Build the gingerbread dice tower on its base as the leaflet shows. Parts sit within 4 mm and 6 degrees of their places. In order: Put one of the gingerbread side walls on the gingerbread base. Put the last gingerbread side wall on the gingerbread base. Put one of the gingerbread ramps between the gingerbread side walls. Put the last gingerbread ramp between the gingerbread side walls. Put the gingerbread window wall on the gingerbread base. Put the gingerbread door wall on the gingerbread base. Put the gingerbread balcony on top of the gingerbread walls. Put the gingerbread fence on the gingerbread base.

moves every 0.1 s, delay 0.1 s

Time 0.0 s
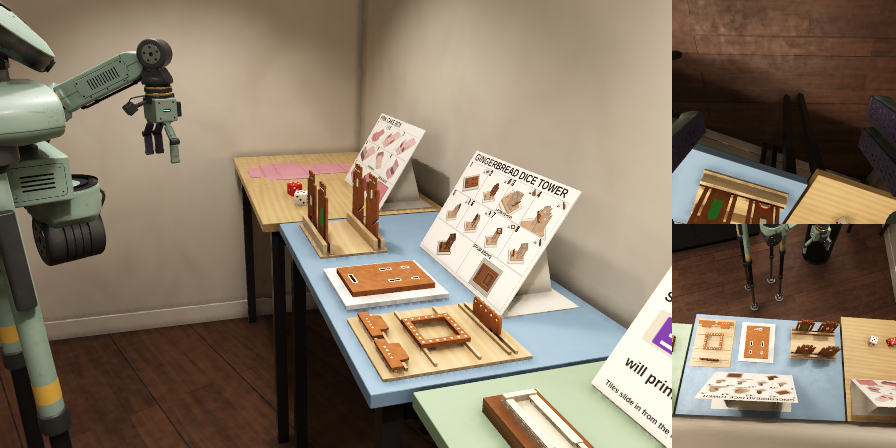C519 R393577586500600500440500580120e314558576

hold
B503500500
B512499500
B523497500
B535496499
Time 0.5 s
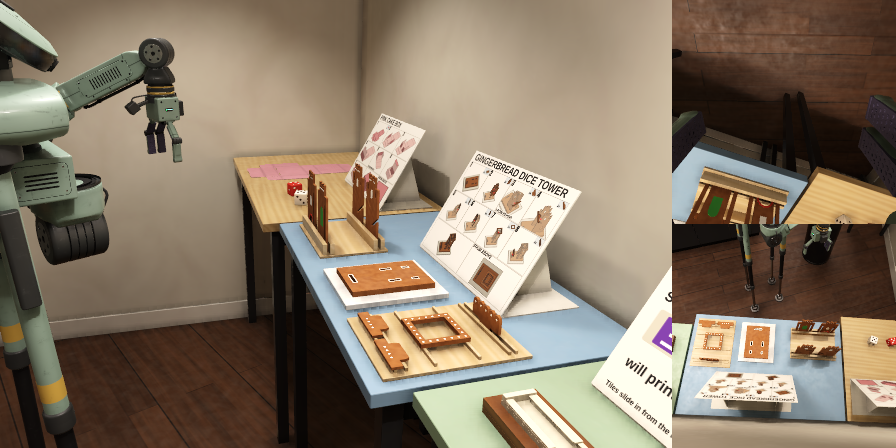C519 R397576588501600500440500580120e318558579

B545495499
B552494499
B559494499
B563493499
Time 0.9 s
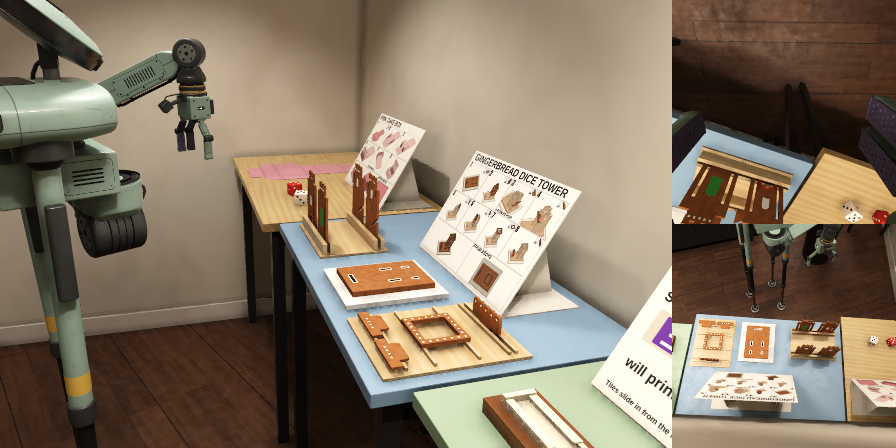C519 R417576599501600500440500580120e338558590

B564493499
B564493499
B560494499
B557494499
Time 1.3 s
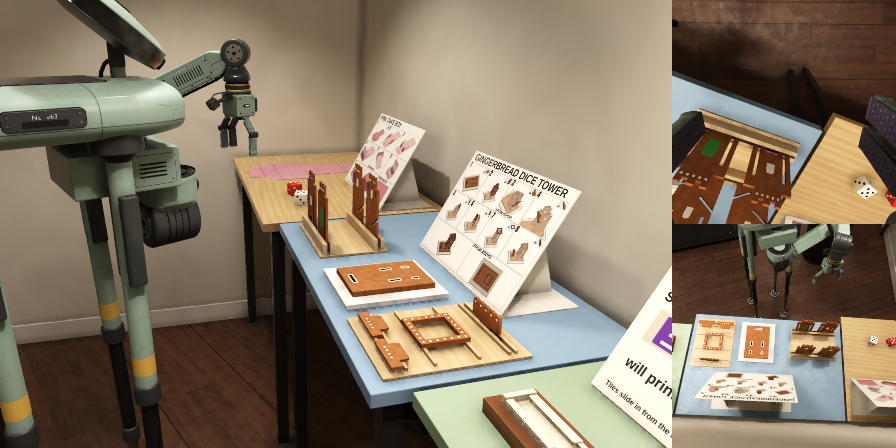C519 R442576614500600500440500580120e363558605

B549495499
B541495499
B531496500
B521498500
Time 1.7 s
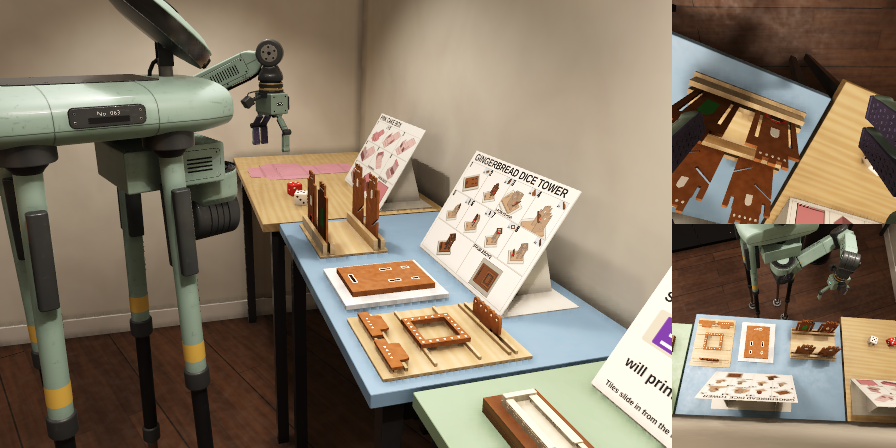C519 R459577623500600500440500580120e380558614

B509499500
hold
hold
hold
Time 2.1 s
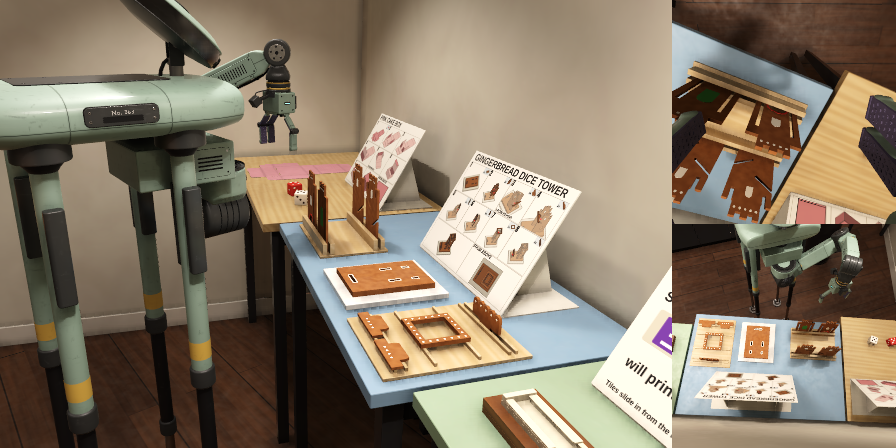C519 R460576624500600500440500580120e381558616

hold
hold
hold
R506501499500496500495e506501505
R515502498500491500482e513501511
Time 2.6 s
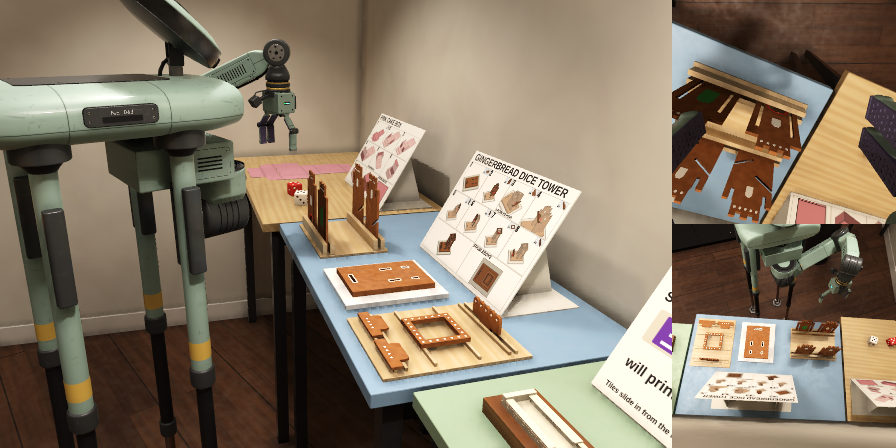C519 R461577624500600500440500580120e382558616

R529505496500485500500e524501517
R540508495500478500473e534499521
R546509494500474500500e539497520
R547507492500474500475e539493515
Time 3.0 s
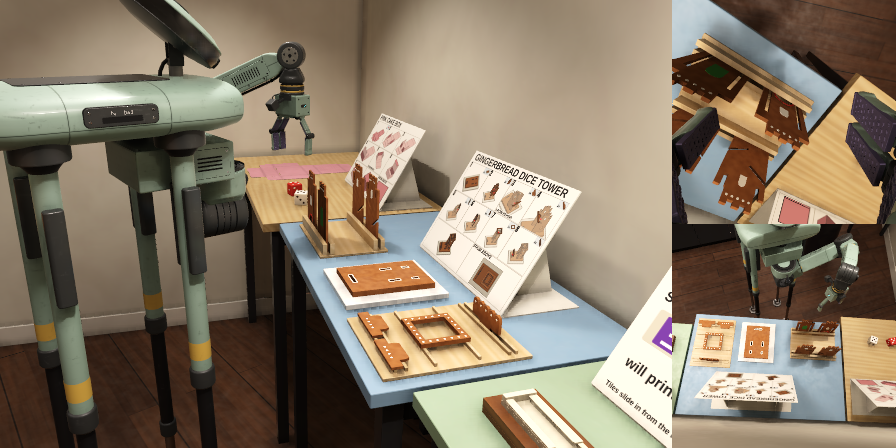C519 R475579622500600500420500560095e396558624

R548507492500473499500e540492512
R551508492501472499479e542491510
R550509492500473499500
R549507492500473499475e542490502
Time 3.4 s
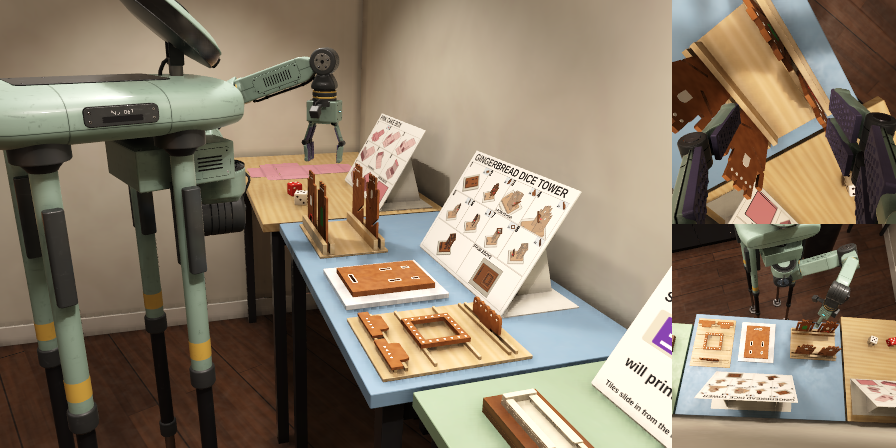C519 R496583618499600500403499523068e415553628

R550506493501472499500e548500507
R549506493501474499485e545501504
R539505494500480499500e537502502
R528503495500487499500e528507503
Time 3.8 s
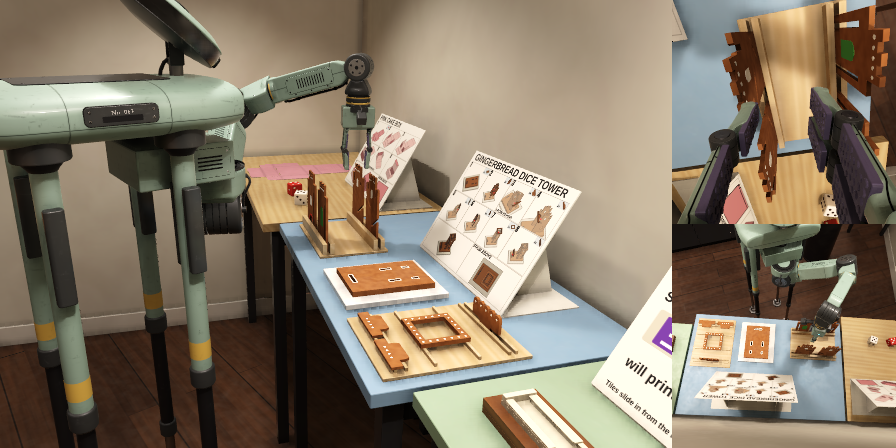C519 R517585615499600500401499484041e435552629

R517502497500494499500e517507503
R510501499
R504500500
R501500500500500499500
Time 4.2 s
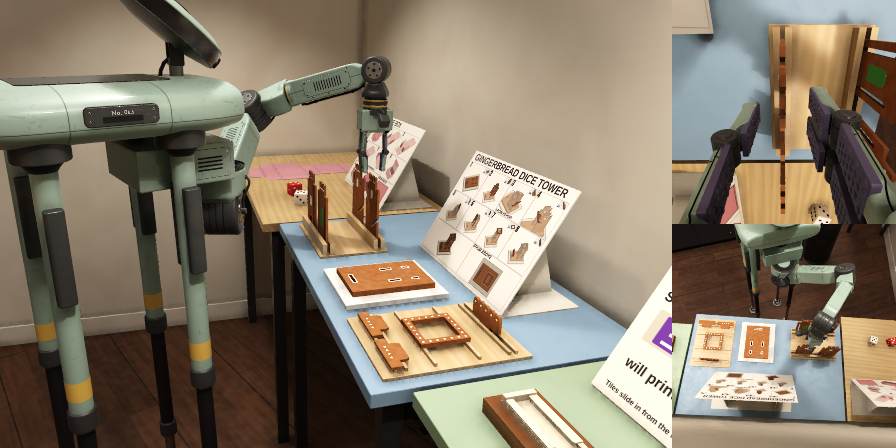C519 R524586614499600500403499475041e440554629

hold
hold
R500504499500499500490
R499510497500498500485
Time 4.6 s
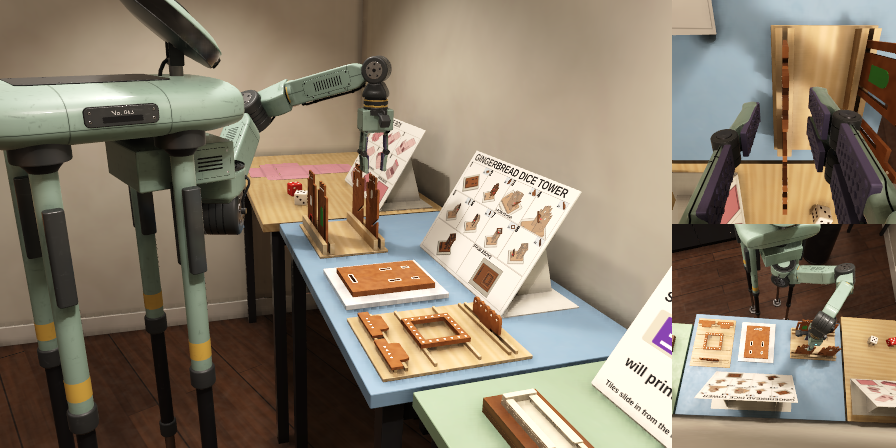C519 R524586613500600500403500475041e440554629

R498521497500498500500
R499529498500499500485
R499528499
R499523499
